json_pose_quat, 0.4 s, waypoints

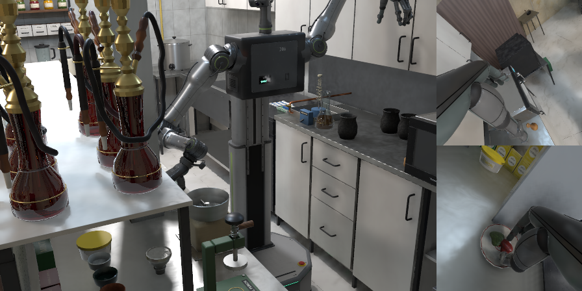R 337 -623 906, 0 -7 -100, 0 -100 7, 16, tips 19 33 147, 18 81 149, 8 52 79, -11 48 71, -25 48 64. L 445 406 1588, 0 0 -100, -100 0 0, 114, tips 18 13 147, 25 -124 148, 5 -124 149, -15 -125 145, -33 -123 122. Camera 2057 -1170 1775, -86 39 -33, 42 91 -3
{"right": {"position": [0.337, -0.623, 0.906], "rotation": [0.036, 0.999, 0.001, -0.001], "gripper": 0.016, "thumb": [0.019, 0.033, 0.147], "index": [0.018, 0.081, 0.149], "middle": [0.008, 0.052, 0.079], "ring": [-0.011, 0.048, 0.071], "little": [-0.025, 0.048, 0.064]}, "left": {"position": [0.445, 0.406, 1.588], "rotation": [0.000, 0.707, -0.707, -0.001], "gripper": 0.114, "thumb": [0.018, 0.013, 0.147], "index": [0.025, -0.124, 0.148], "middle": [0.005, -0.124, 0.149], "ring": [-0.015, -0.125, 0.145], "little": [-0.033, -0.123, 0.122]}}

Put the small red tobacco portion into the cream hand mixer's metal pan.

{"right": {"position": [0.334, -0.613, 0.943], "rotation": [0.041, 0.997, 0.063, -0.012], "gripper": 0.001, "thumb": [0.019, 0.042, 0.146], "index": [0.019, 0.069, 0.146], "middle": [0.008, 0.053, 0.075], "ring": [-0.012, 0.050, 0.068], "little": [-0.025, 0.049, 0.061]}, "left": {"position": [0.444, 0.406, 1.588], "rotation": [0.000, 0.707, -0.707, 0.000]}}
